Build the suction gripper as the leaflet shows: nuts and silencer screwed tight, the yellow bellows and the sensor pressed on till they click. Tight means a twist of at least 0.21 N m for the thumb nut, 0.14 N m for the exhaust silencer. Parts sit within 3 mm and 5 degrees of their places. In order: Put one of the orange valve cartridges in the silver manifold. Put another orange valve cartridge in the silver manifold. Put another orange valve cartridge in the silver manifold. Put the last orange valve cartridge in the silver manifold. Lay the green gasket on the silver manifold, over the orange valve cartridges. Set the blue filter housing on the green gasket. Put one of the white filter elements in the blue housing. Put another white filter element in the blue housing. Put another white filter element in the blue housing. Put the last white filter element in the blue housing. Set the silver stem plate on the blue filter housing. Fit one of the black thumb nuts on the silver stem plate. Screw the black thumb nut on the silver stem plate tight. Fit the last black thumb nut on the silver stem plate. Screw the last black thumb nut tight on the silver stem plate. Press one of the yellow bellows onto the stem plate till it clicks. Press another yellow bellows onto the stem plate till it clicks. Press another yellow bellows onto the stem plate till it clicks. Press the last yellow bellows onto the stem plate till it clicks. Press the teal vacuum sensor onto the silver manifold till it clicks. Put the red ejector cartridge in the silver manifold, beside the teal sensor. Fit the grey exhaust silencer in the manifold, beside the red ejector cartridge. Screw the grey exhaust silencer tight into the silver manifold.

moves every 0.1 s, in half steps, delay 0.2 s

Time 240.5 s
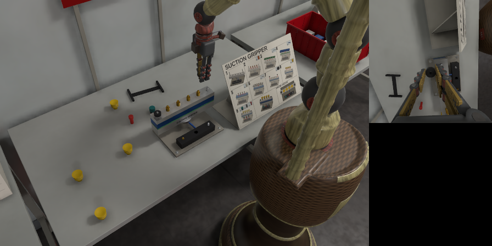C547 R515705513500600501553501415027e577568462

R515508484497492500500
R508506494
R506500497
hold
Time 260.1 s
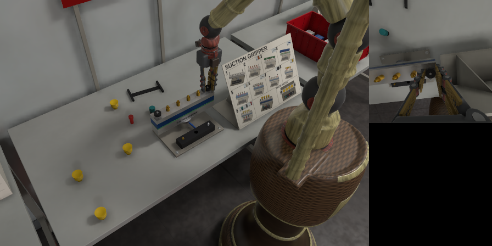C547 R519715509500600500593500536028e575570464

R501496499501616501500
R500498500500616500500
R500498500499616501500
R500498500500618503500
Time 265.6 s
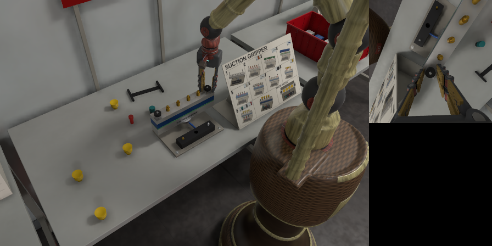C547 R519715509500600500401500516036e575570464

R503498500500386500500
R503498500500386500500
R503498500500384500500
R501496501500384500500
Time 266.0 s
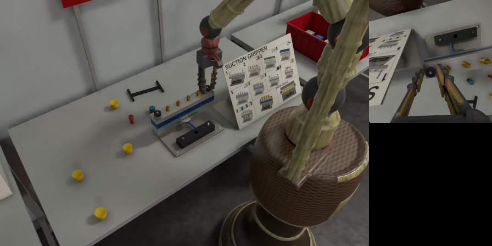C547 R519715509500600500421500439036e575570464

R501496501500386500500
R503496500500386500500
R503498500500386500500
R503498500500384500500
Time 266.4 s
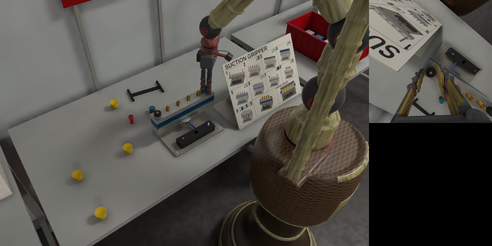C547 R519715509500600500491500400036e575570464

R503496500500384500500
R503496500500384500500
R503496500500386500500
R501498499500386500500
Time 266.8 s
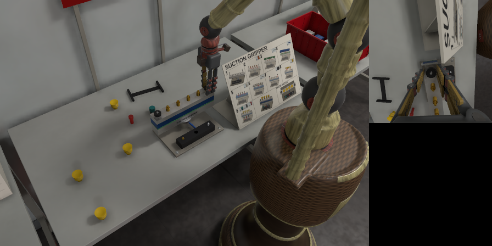C547 R519715509500600500567500426036e575570464

R501498499500386500500
R503498500500384500500
R503496500500384500500
R504496498500386500500
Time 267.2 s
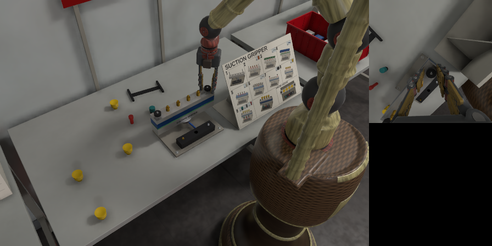C547 R518715509500600500600500499036e575570464

R504496498500406500500
R503496500500448500500
hold
R503498500
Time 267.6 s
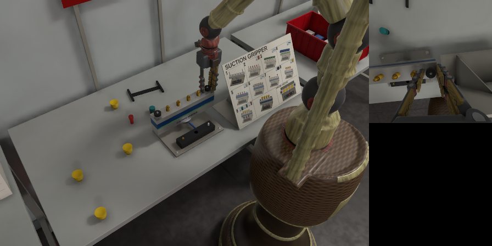C547 R518715509500600500581500558036e575570464

hold
R503498500500500500488
R503496500
hold
hold
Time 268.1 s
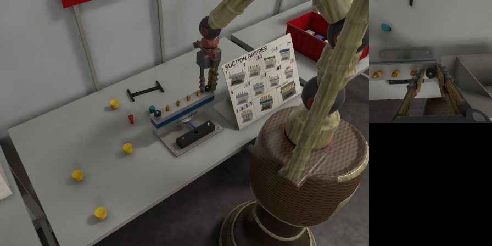C547 R518715509501600500581500559036e575570464

hold
hold
hold
R503496500499500501496
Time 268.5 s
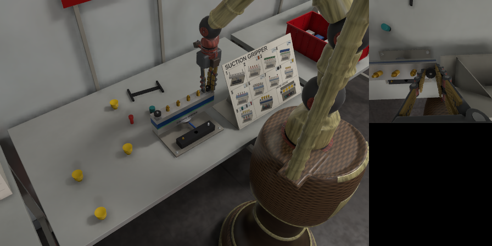C547 R518715509501600500581500559027e575570464

R503496500499522501500
R503498500500564500500
R503498500501600501500
R503498500501614501500
R503498500500614500500
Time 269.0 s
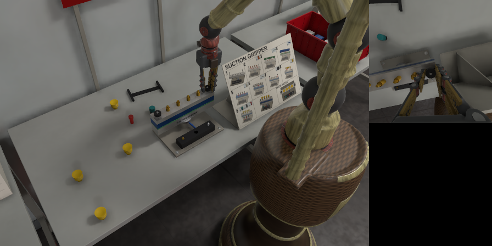C547 R519715509500600500597500523027e575570464

R503498500499614501500
R500498500499616501500
R500498500500616500500
R500498500501616501500
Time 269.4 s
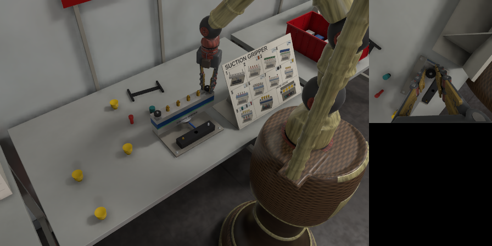C547 R519715509500600500583499445027e575570464

R500498500501614501500
R500498500500614503500
R500498500500616503500
R500498500500616503500
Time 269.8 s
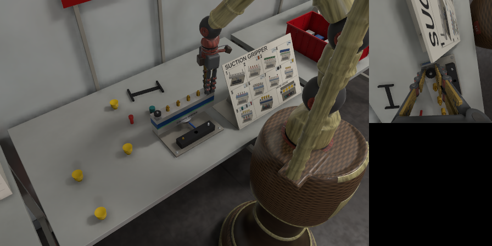C547 R519715509501600500517500401027e575570464

R500498500501616501500
R499498501501616501500
R500498503501616501500
R500498503500614503500
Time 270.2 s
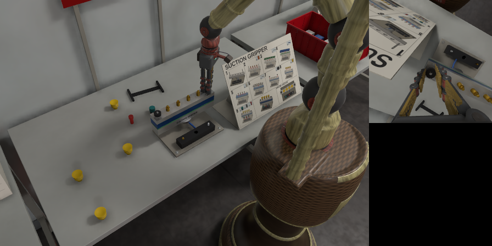C547 R519715509501600500439500421027e575570464

R500498503501614501500
R500498503501616501500
R501498501501616501500
R501498501501616501500
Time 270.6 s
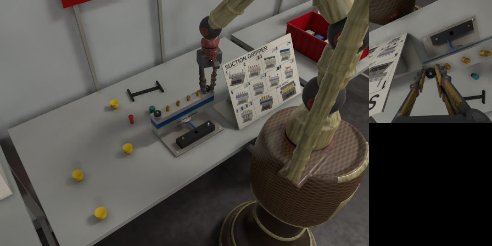C547 R519715508501600499400501491027e575570464

R501498501501616501500
R501498501501616501500
R501498501501614501500
R501498501503614500500
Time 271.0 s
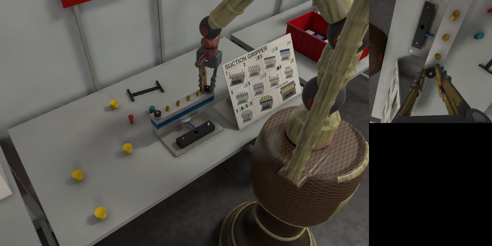C547 R519716508500600499426501567027e575570464

R501498501503616500500
R501498501501616501500
R501498501501616501500
R501498501501594501500
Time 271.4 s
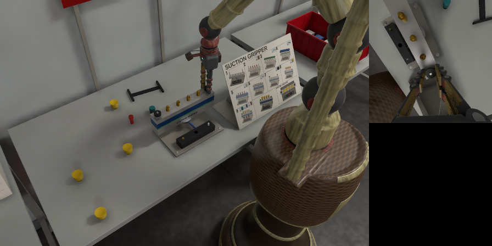C547 R519716508500600499498501600027e575570464

R503498500501552501500
hold
hold
hold
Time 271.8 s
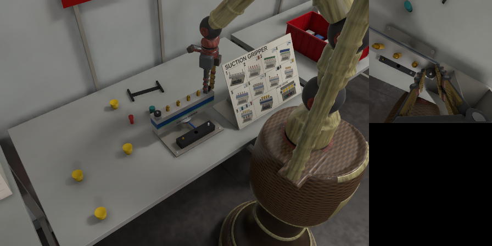C547 R519716509500600500541500591027e575570464

R503498500500500500510
R503498500500500500509
hold
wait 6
R503496500
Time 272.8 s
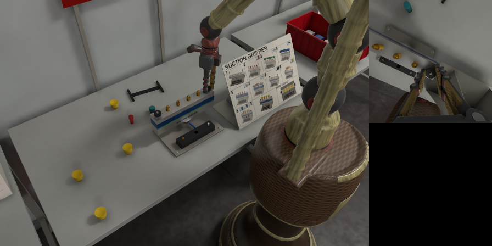C547 R518716509500600500541500591030e575570464

R503496500500478500500
R504496501500436500500
R504496501500402500500
R503496500500388500500
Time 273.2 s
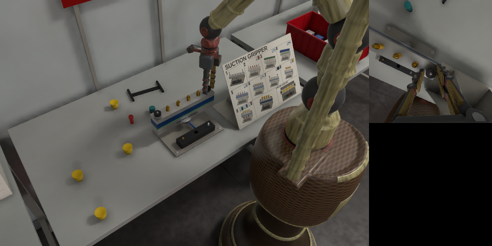C547 R518716509500600500531500595036e575570464

R503496500500384500500
R503498500500384500500
R504498501500384500500
R506498500500386500500
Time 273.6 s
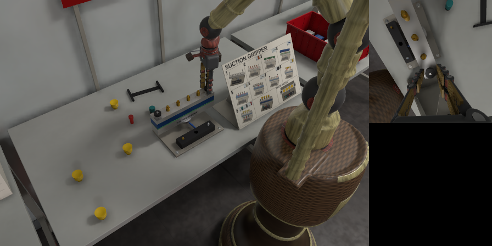C547 R519715509500600500453500588036e575570464

R504496501500386500500
R503496500500384500500
R503496500500384500500
R503498500500386500500
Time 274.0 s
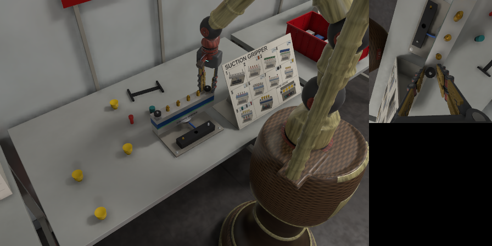C547 R519716509500600500404500526036e575570464

R501498501500386500500
R501498501500384500500
R503496500500384500500
R503496500500386500500
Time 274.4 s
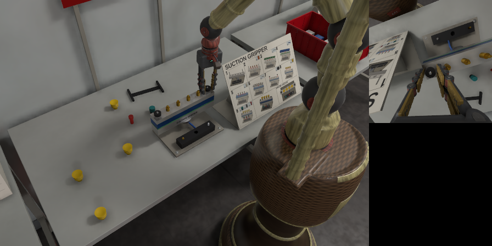C547 R519716509500600500415500447036e575570464

R503496500500386500500
R503498500500384500500
R503498500500384500500
R503496500500384500500
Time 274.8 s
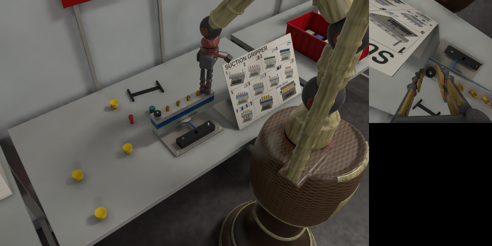C547 R519716509500600499481499402036e575570464

R501496501500386500500
R503496500500386500500
R503498500500386500500
R503498500501384501500
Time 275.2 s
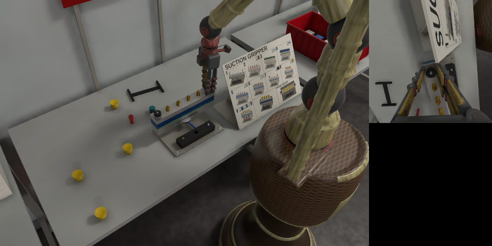C547 R518716509500600499559499419036e575570464

R501498499501404501500
R504496498500448500500
R503496500
hold
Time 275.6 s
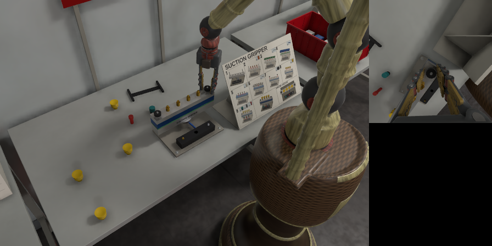C547 R518716509500600500598500479036e575570464

hold
R503496500500500500482
hold
hold
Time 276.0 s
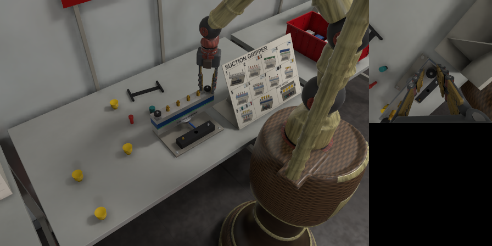C547 R518716509500600500598500481036e575570464

hold
hold
hold
hold
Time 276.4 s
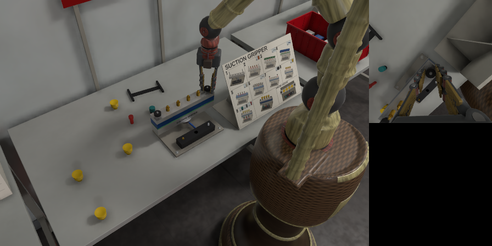C547 R519716509501600499598499481028e575570464

hold
R500498500501520501500
R501498501501562501500
R501498501501596501500
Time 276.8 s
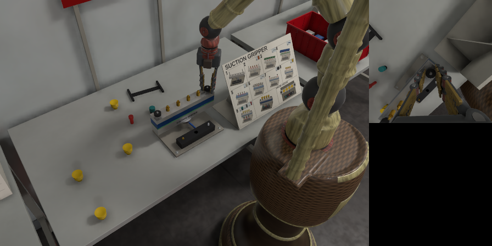C547 R519716509501600500597499476027e575570464

R501498501500610503500
R501498501500610503500
R501498501501610501500
R501498501501612501500
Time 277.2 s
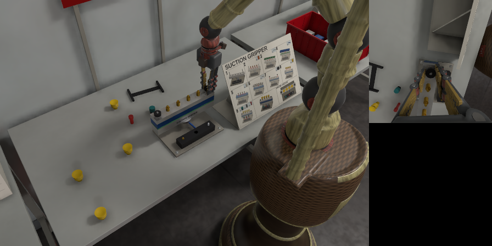C547 R519716509500600499558499419027e575570464

R501498501501612501500
R501498501501612501500
R501498501501612501500
R501498501501612501500
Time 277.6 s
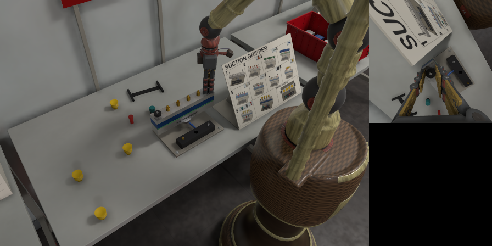C547 R519716509501600499483499401027e575570464

R501498501501612501500
R501498501501612501500
R501498501503612500500
R501498501503612500500
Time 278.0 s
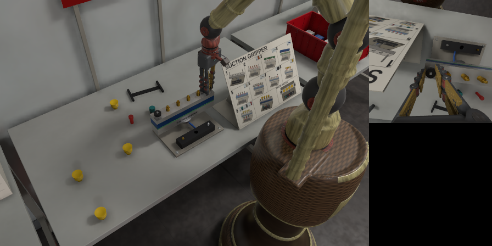C547 R519716509500600499418499442027e575570464

R501498501501612501500
R501498501501612501500
R501498501501612501500
R501498501501600501500
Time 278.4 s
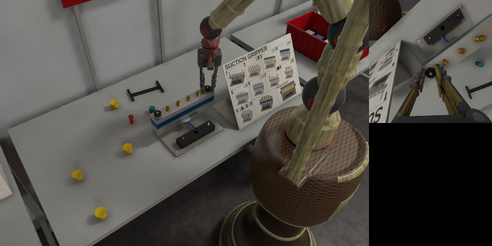C547 R519716508500600499401500517027e575570464

R501498501501580501500
R501498501501562501500
R501498501501556501500
R501498501501554501500
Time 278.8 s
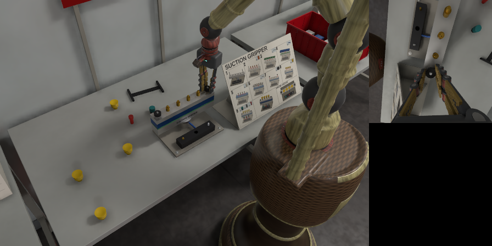C547 R519716508500600499428501569027e575570464

R501498501501554501500
R501498501500554500500
R501498501500556500500
R501498501501546501500
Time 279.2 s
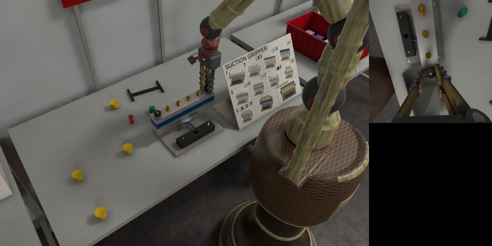C547 R519716508500600499457501590027e575570464

R503498503501526501500
hold
hold
R504496501500516500500
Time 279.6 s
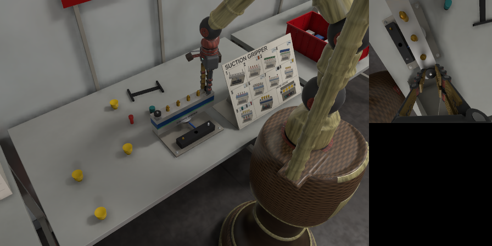C547 R518716508500600500476500597027e575570464

R504496501500528500500
R504496501500536500500
R504496501500534500500
R506496500500524500500
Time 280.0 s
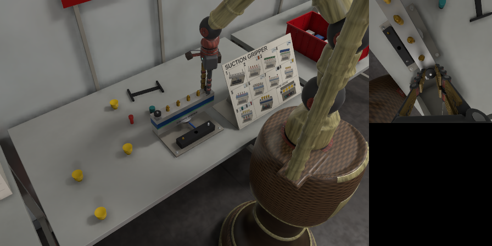C547 R518716508500600500491500600027e575570464

hold
hold
R506496500500502500531
hold
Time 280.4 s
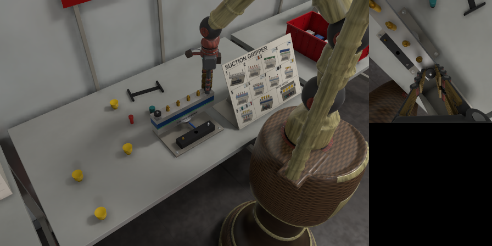C547 R518716509500600500500500600027e575570464

hold
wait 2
R503498500
hold
hold
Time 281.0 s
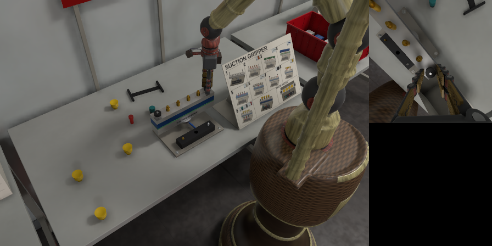C547 R519716509500600500501500600044e575570464

hold
hold
R503496500
R503494500
R501486499
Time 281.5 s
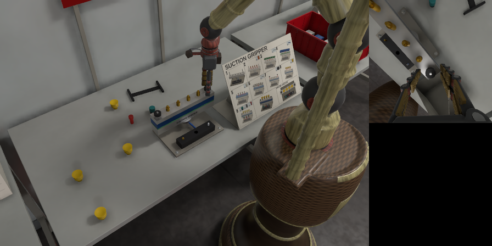C547 R519716509500600500501500600058e575570464

R500466497
R493448493500498500500
R469446480500492500500
R447458463500486500500
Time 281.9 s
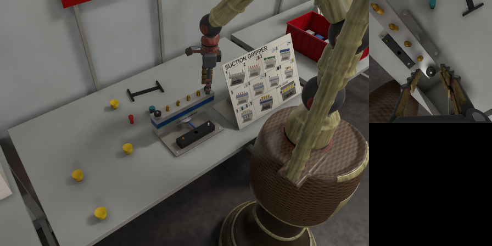C547 R518710508500600500500500600058e577568461

R425476451500482500500
R414488443500478500500
R409496439500476500500
R409498437499476501500
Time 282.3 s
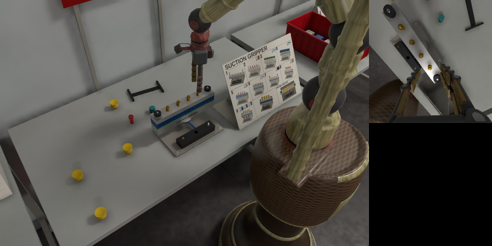C547 R503705499500600500488500599058e573568458

R410496438499476501500
R410496438499476501500
R409498439499476501500
R409502439499476501500
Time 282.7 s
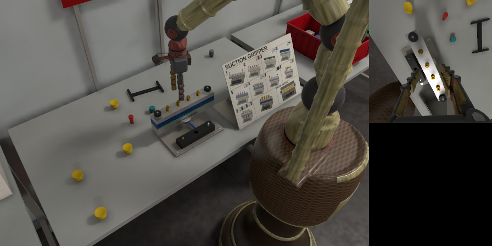C547 R484704486501600501471500596058e562571456

R409504439499476501500
R410510438497478503500
R415526442497478503500
R419544446499478501500
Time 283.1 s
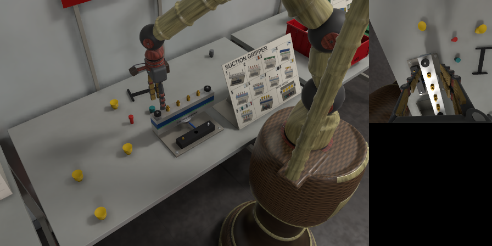C547 R465706473501600500456500590058e549577453

R425562451500480503500
R430572453500482503500
R435576455499484501500
R438576458499484501500
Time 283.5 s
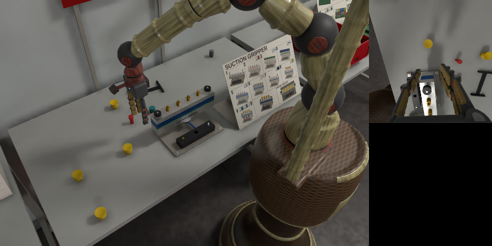C547 R448718462501600501443500582058e534588450

R446574465499486504500
R457566470499488504500
R474550482499492504500
R487534491500496503500
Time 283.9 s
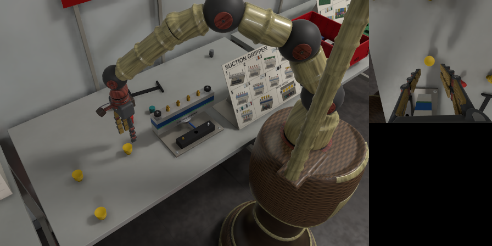C547 R437733454501600500435501576058e521601447

R497516497500498503500
R499504499
hold
R503498500
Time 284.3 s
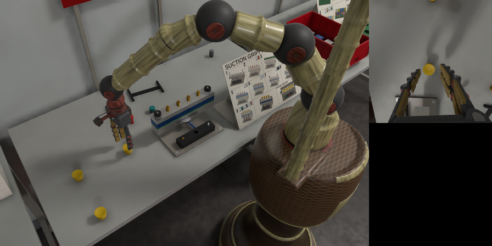C547 R434738453500600500433500575058e518605446

hold
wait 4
R504494501
hold
hold
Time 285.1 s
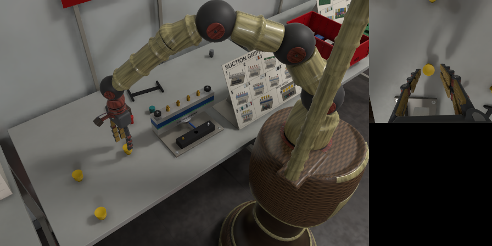C547 R434738453500600500433500575058e518605446

hold
R504500498500500500492
R507506498
R511520497
R514532496
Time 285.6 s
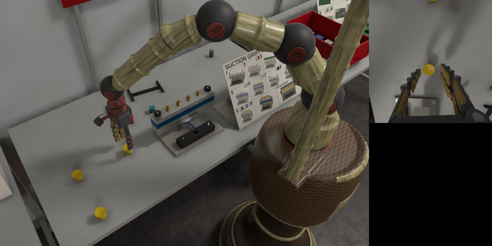C547 R435739453500600500433500575058e518605446

R511536497
R506530500
R503516500
R503506500
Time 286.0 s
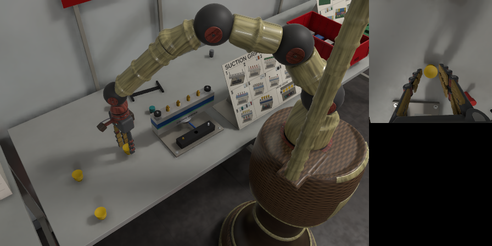C547 R436746452501600500433500575050e516609446

hold
hold
hold
R503496500500500500474
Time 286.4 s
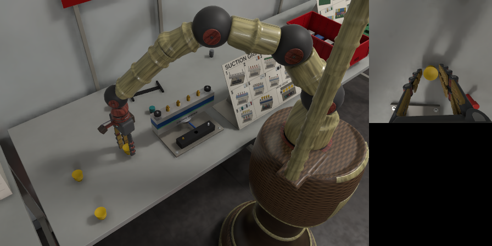C547 R436748452500600500433500575050e516609446

hold
hold
hold
hold
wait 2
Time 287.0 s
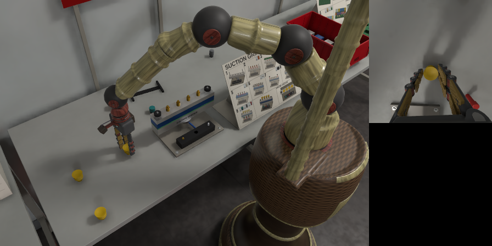C547 R436748452500600500433500575038e516609446

hold
hold
R503496500
hold
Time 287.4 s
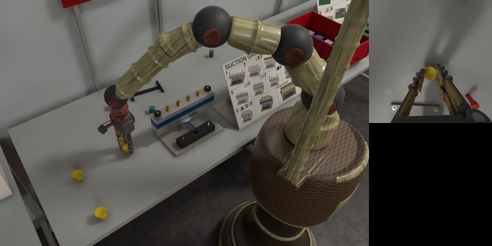C547 R436748452500600500433500575030e516609446

R503492500
R503484500
R506464503
R510440507
